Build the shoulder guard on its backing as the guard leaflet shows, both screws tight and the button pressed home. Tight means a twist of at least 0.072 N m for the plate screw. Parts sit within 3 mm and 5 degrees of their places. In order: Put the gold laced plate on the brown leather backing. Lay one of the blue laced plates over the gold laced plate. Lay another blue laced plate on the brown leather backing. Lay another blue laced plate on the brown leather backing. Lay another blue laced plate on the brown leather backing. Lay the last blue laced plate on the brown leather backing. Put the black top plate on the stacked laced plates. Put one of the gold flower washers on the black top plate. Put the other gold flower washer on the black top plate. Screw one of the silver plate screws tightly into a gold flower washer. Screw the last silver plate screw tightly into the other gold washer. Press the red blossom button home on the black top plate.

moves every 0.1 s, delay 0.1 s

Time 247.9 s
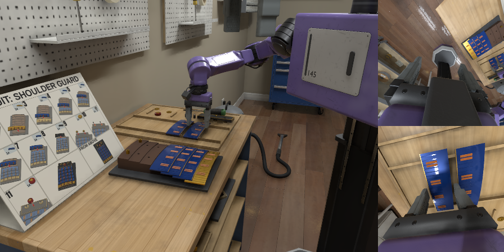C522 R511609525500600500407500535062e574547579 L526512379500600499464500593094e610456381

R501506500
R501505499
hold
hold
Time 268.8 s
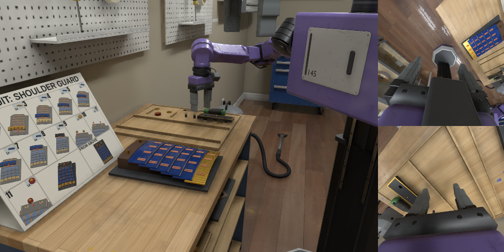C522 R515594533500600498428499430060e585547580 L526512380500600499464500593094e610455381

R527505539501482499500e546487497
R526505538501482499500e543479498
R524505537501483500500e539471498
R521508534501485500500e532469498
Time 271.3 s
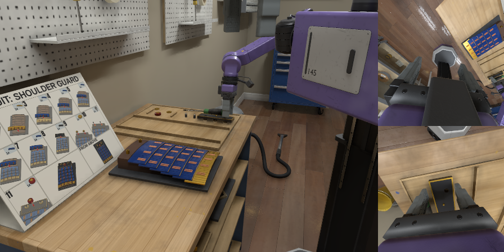C522 R544609557497599486466486407066e620515575 L526512380500600499464501593094e610455381

hold
hold
hold
hold
R499501498501500500500
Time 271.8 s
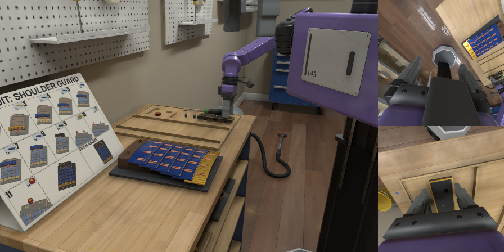C522 R544609557497599486466486407066e619514575 L526512380500600499464500593094e610456381

R498502497e494496503
R497503497e491493504
R498503499501501500500e490491504
R498504499
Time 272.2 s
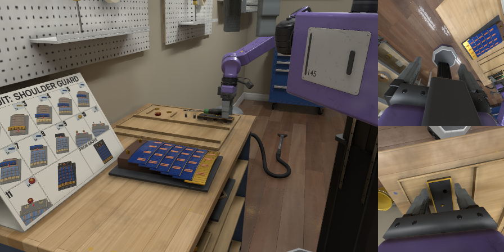C522 R543610557497599487466487407066e617513576 L526512379500600499464500593094e610455381

R499504499e492493503
R500506499
R501505500e492492502
hold
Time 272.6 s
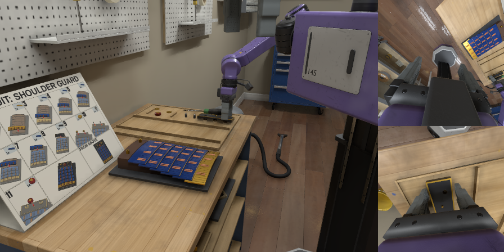C522 R543612556497599488465488407066e614511577 L526512379500600499464500593094e610455381

R500501500
hold
hold
R500500500500500500480
hold
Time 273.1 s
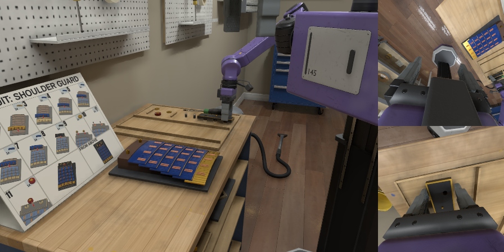C522 R543612556497599488465488407066e613510578 L526512380500600499464500593094e610455381

hold
hold
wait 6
R500497500e500495499
R500492501e499490498
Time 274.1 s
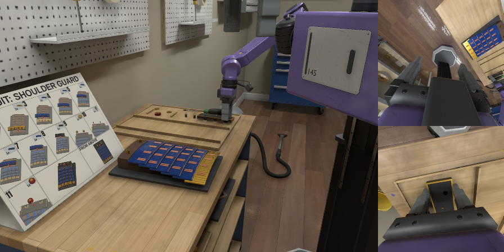C522 R543612556497599488465488407058e613510578 L526512379500600499464500593094e610455381

R500486501e499483496
R500482501e498478495
R500481500502501500500e496476495
R499480499504502499500
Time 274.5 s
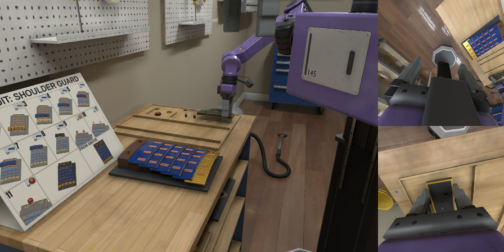C522 R543607557497599488465488407058e612505577 L526512380500600499464500593094e610455381

R498480497505503498500
R497480496505503497500
R497484495504503498500
R498490496503502499500
